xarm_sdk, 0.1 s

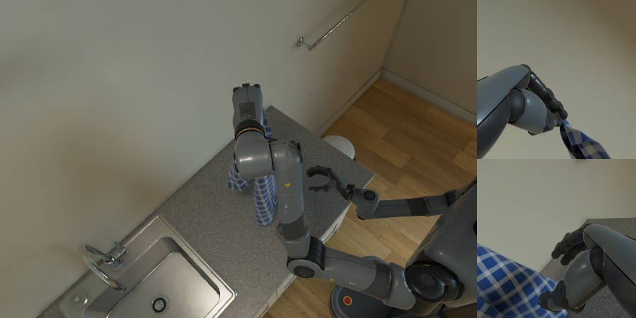R 548 32 1076, 70 70 -13, 71 -71 0, 56, tips 17 11 123, 27 83 125, 6 83 125, -16 83 121. L 660 199 1637, 55 -47 -69, -53 45 -72, 0, tips 13 -42 123, 23 -45 123, 6 -49 126, -13 -47 121. Camera 250 567 2276, 42 -30 -86, -71 -70 -11
right.set_servo_cartesian([548.1, 31.5, 1076.0, -178.9, -82.7, 44.1])
right.set_gripper_position(493)
right.move_thumb(17.1, 10.8, 123.4)
right.move_index(26.8, 82.9, 124.7)
right.move_middle(5.6, 83.1, 124.6)
right.move_ring(-15.8, 83.2, 121.2)
left.set_servo_cartesian([659.7, 199.1, 1637.2, -133.7, -0.1, -130.6])
left.set_gripper_position(0)
left.move_thumb(12.7, -42.4, 123.1)
left.move_index(23.3, -45.1, 123.0)
left.move_middle(5.6, -49.5, 125.6)
left.move_ring(-12.6, -47.3, 121.4)

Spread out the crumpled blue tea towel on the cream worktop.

right.set_servo_cartesian([548.1, 31.3, 1076.1, -179.0, -82.7, 44.1])
right.set_gripper_position(491)
right.move_thumb(17.2, 11.3, 123.4)
right.move_index(26.4, 82.6, 124.7)
right.move_middle(5.6, 82.7, 124.7)
right.move_ring(-15.4, 82.9, 121.2)
left.set_servo_cartesian([656.7, 204.8, 1633.4, -134.6, -0.4, -135.0])
left.move_thumb(21.6, -75.5, 105.9)
left.move_index(22.0, -28.8, 114.6)
left.move_middle(5.6, -37.3, 118.9)
left.move_ring(-12.1, -47.3, 121.4)
